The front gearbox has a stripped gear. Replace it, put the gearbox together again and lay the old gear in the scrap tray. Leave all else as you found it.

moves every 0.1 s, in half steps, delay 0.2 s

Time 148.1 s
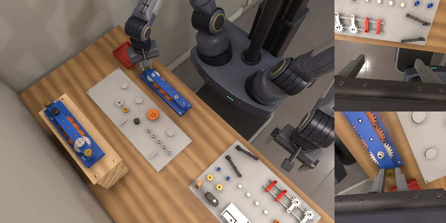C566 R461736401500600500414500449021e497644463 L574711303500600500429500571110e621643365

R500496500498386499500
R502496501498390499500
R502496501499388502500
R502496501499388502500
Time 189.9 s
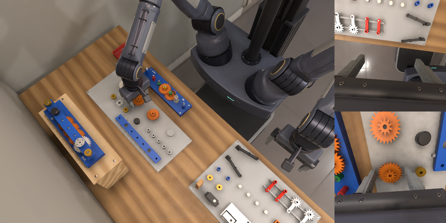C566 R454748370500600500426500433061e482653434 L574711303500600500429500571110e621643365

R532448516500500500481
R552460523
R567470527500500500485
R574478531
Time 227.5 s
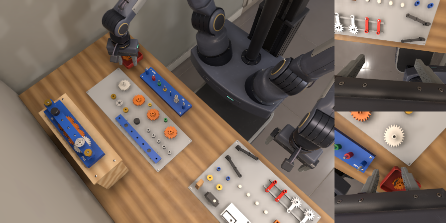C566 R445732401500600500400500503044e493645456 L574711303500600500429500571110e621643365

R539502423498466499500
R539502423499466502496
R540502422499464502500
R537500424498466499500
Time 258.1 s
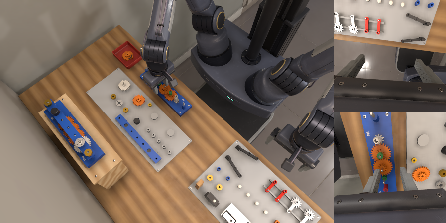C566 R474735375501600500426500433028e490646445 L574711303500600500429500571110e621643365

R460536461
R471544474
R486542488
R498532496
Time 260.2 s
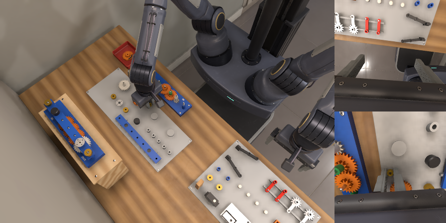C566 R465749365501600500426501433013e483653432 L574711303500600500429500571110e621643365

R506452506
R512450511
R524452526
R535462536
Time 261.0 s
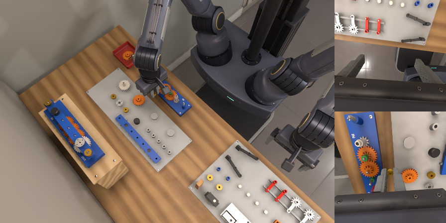C566 R473734374500600500426500433013e491646445 L574711303500600500429500571110e621643365

R530504531
R518510517
R509512508
R502510504
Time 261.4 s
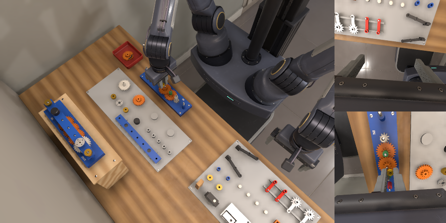C566 R480734380500600500426500433013e494644451 L574711303500600500429500571110e621643365

R501508503
R502506501
hold
hold
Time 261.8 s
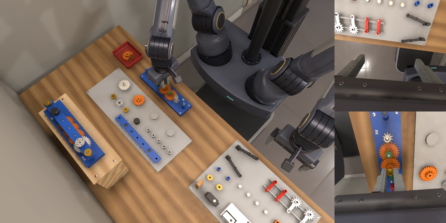C566 R480736381501600500426500433013e494645451 L574711303500600500429500571110e621643365

hold
R499500502
R499502502
hold
hold
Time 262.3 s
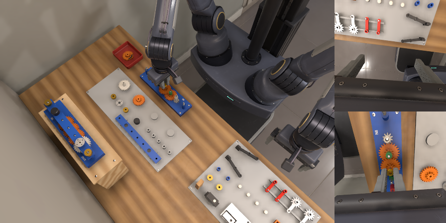C566 R480737381501600500426500433013e493645450 L574711303500600500429500571110e621643365

R501502503
R501504503
R501504503
R501504503
R502506501
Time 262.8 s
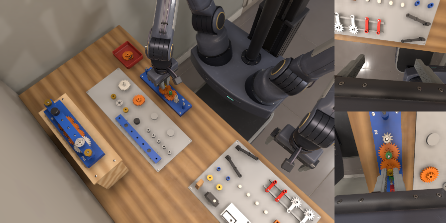C566 R480737381501600500426500433013e493645450 L574711303500600500429500571110e621643365

R501506503
R499506502
R500504500
R502506501
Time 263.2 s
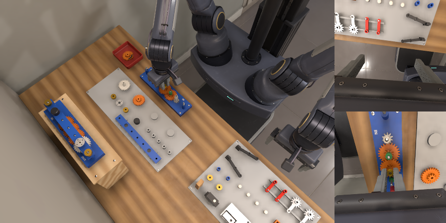C566 R480739381501600500426500433013e493645450 L574711303500600500429500571110e621643365

R502504501
R501504503
R501504503
R501504503
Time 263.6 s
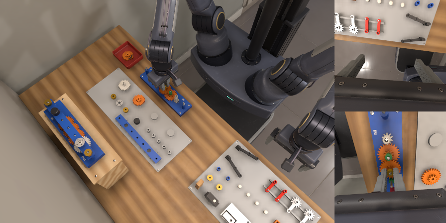C566 R480740381501600500426500433013e493645449 L574711303500600500429500571110e621643365

hold
hold
hold
R499500502500500500510
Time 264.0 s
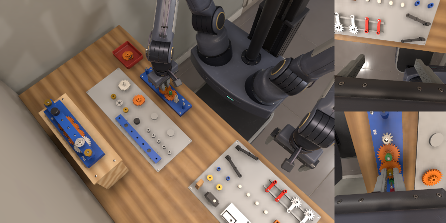C566 R480741381501600500426500433013e492645449 L574711303500600500429500571110e621643365

hold
hold
hold
hold
hold
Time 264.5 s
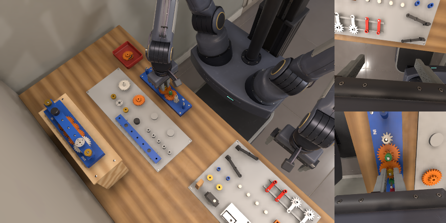C566 R480741381501600500426501433023e492645449 L574711303500600500429500571110e621643365

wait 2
R502482501
R498468499500500500522
R483466493
R464476486500500500533
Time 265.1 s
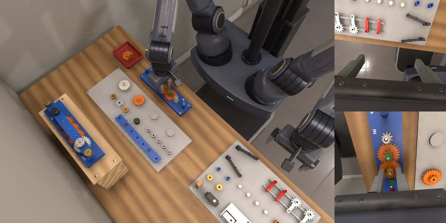C566 R480739381501600500426501433023e493645450 L574711303500600500429500571110e621643365

R449488480
R443500479500500500532
R439508478
R438512480499500502505
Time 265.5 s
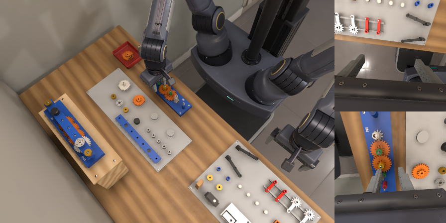C566 R472734377501600500426501433049e490646446 L574711303500600500429500571110e621643365

R439512478
R440516479
R456530484
R473542491
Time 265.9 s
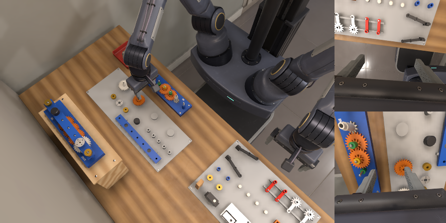C566 R459737372500600500426500433061e484650440 L574711303500600500429500571110e621643365

R489540496
R497530501500500500504
R502520501
R502514501
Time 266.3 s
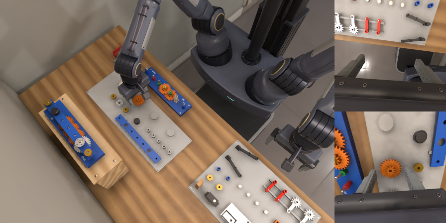C566 R453745370500600500426500433061e481653436 L574711303500600500429500571110e621643365

R502508501
R500504500498500499504
R500500500498500499504
R502500501499500502504
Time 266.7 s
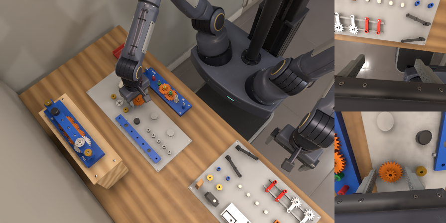C566 R454748370501600500426501433061e480654435 L574711303500600500429500571110e621643365

R502498501499500502497
R501498503500500500500
hold
hold
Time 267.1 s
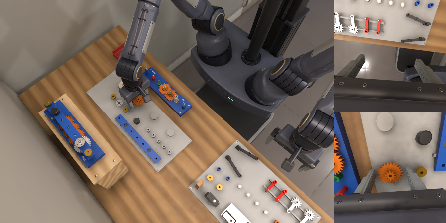C566 R454748370500600499426500433065e480654435 L574711303500600500429500571110e621643365

hold
hold
R502498501500500500485
hold
hold
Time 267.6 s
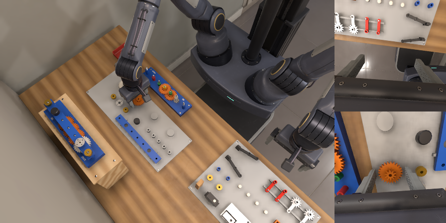C566 R454748370501600500426500433055e480654435 L574711303500600500429500571110e621643365

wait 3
R501482503
R502462504
R513448510
R526448519
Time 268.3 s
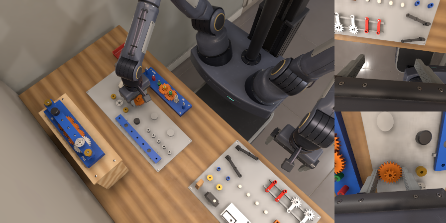C566 R454746370501600500426500433050e481653436 L574711303500600500429500571110e621643365

R539456532
R549466540
R553472544
R555478545
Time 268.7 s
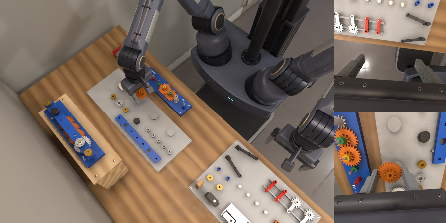C566 R461735376500600500426500433050e487648444 L574711303500600500429500571110e621643365

R555488545
R552500546
R538510534
R520516518
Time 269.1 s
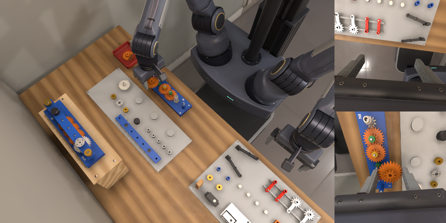C566 R471733384500600500426500433050e494645454 L574711303500600500429500571110e621643365

R506516506
R501512503
R499508502
hold
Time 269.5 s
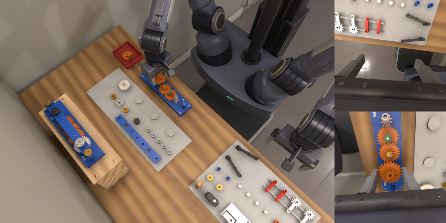C566 R474736387501600500426500433050e494644455 L574711303500600500429500571110e621643365

R501502503
hold
hold
hold
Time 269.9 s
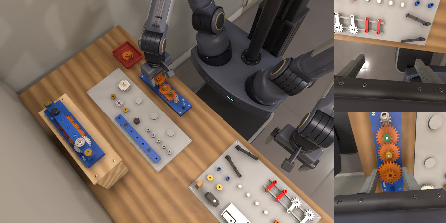C566 R474737387501600500426500433050e494644455 L574711303500600500429500571110e621643365

R502500501500498500500
R500502500
hold
hold
R501500503
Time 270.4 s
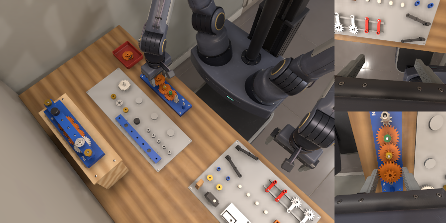C566 R474737387501600500426501432050e494645455 L574711303500600500429500571110e621643365

R501502503
R501504503
R501506503
R501506503
R500506500
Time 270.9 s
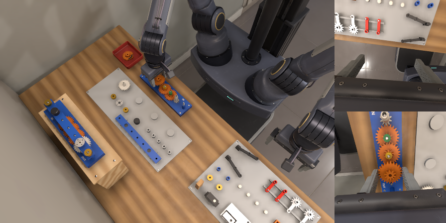C566 R474738387501600500426501432050e494645454 L574711303500600500429500571110e621643365

R500506500
R502506501
R501506503
R501506503
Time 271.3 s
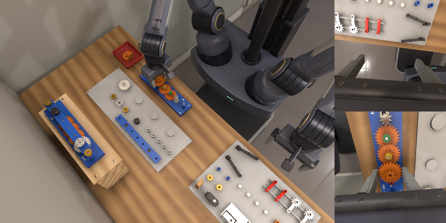C566 R474740387501600500426501432050e493645454 L574711303500600500429500571110e621643365

R501506503
R501506503
R499506502
R499506502
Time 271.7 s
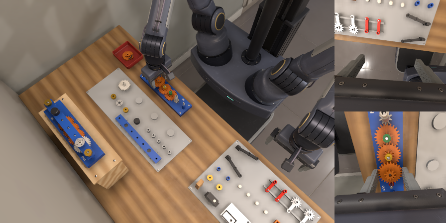C566 R474741387501600500426500432050e493645453 L574711303500600500429500571110e621643365

R501506503
R501506503
R499504502
hold
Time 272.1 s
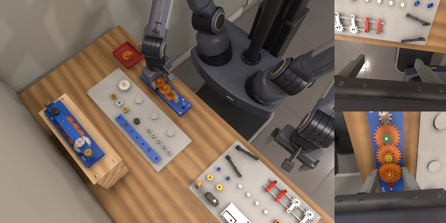C566 R474743387501600500426501432050e492645453 L574711303500600500429500571110e621643365

hold
hold
R499500502499500502514
R499500502499500502511
hold
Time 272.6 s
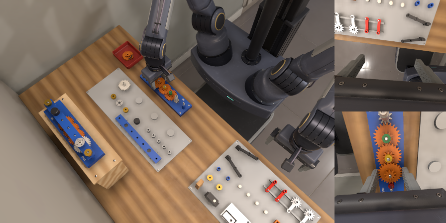C566 R474743387501600500426500432050e492645453 L574711303500600500429500571110e621643365

hold
hold
R502498501
hold
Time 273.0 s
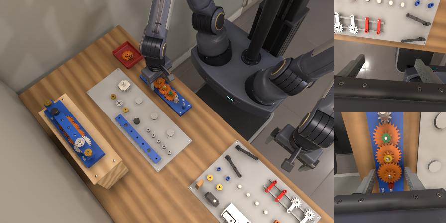C566 R474743387500600500426500432061e492645453 L574711303500600500429500571110e621643365

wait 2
R502480501
R499462502
R491452499
R477454496
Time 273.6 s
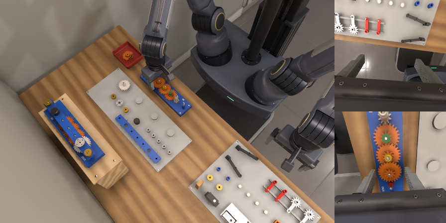C566 R474738387500600500426500432061e493645454 L574711303500600500429500571110e621643365

R454470492500502500500
R434488490
R424502496
R426508504
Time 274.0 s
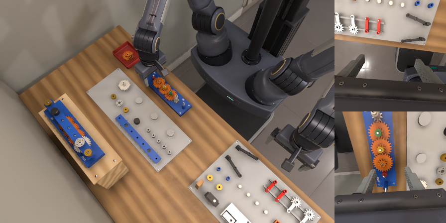C566 R465733386500600500426500433061e492645453 L574711303500600500429500571110e621643365

R426510508500500500500
R426510508
R428512509
R431514508
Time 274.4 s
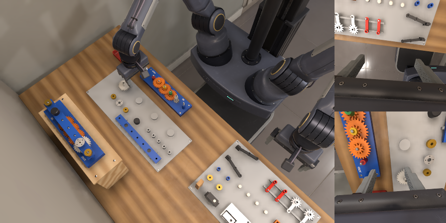C566 R449735386501600500426501433061e486648449 L574711303500600500429500571110e621643365

R449530508
R471544506
R488544505
R499532502
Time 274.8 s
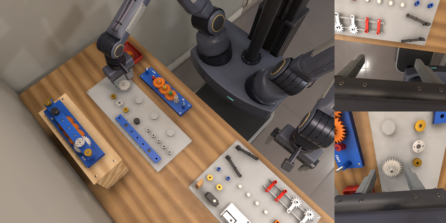C566 R438742388501600500426501433061e480652446 L574711303500600500429500571110e621643365

R502522501
R502516501
R501508503
R501504503
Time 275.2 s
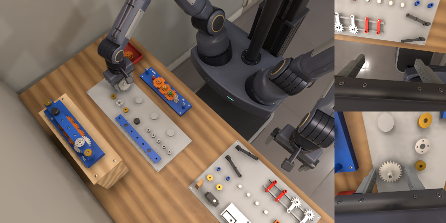C566 R438747388501600500426500433061e479653444 L574711303500600500429500571110e621643365

hold
hold
R502498501500500500486
hold
hold
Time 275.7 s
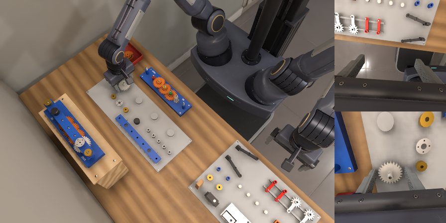C566 R438748388501600500426500433061e478653444 L574711303500600500429500571110e621643365

hold
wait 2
R501482503
R503462502
R513450501
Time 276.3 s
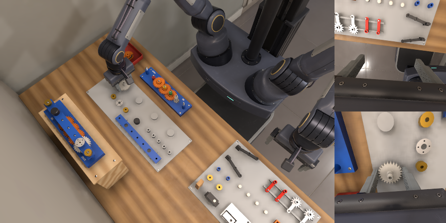C566 R438747388501600500426500433050e479653445 L574711303500600500429500571110e621643365

R530452501
R548460500
R563468499
R570474499
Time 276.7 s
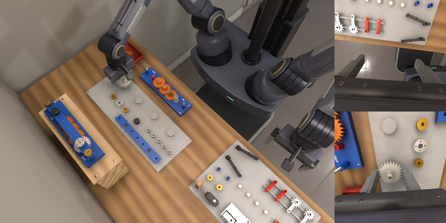C566 R442738388500600500426500433050e484649448 L574711303500600500429500571110e621643365

R572476500
R570480506
R566486517
R561496526
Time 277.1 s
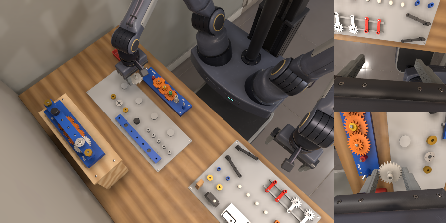C566 R456733388500600500426500433050e490646453 L574711303500600500429500571110e621643365

R552506530
R534514524
R515518513
R504518505
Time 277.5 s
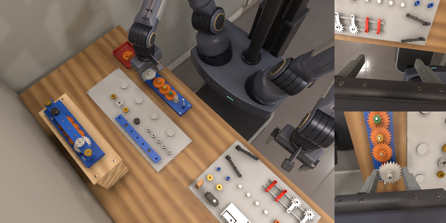C566 R467733393500600500426500433050e496644459 L574711303500600500429500571110e621643365

R501514503
R502508501
R501504503
R501502503
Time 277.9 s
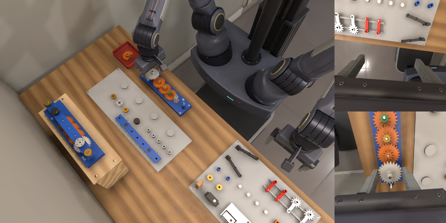C566 R468737393501600500426500433050e495644459 L574711303500600500429500571110e621643365

hold
hold
R502498501
hold
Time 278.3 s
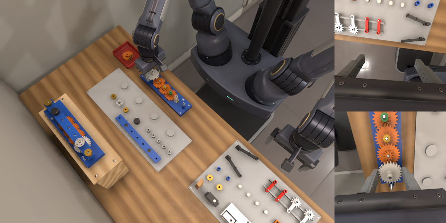C566 R468737393501600500426500433050e495644459 L574711303500600500429500571110e621643365

hold
hold
R502498501
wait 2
R502500501
hold
R502502504
hold
R501500503
R500502500
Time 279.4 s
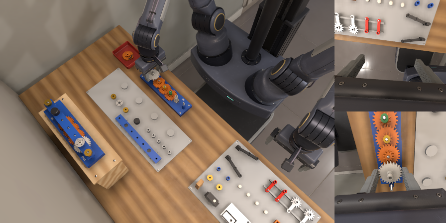C566 R469738394501600500426500433050e495644459 L574711303500600500429500571110e621643365

R500504500
R502506501
R501506503
R501506503
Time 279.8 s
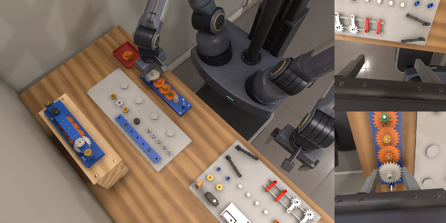C566 R469738393501600500426500433050e495644458 L574711303500600500429500571110e621643365

R501508503
R502498501
hold
R502492501
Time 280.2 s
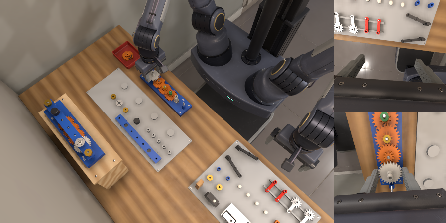C566 R468739393501600500426500433050e495645458 L574711303500600500429500571110e621643365

hold
hold
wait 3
R501498503
hold
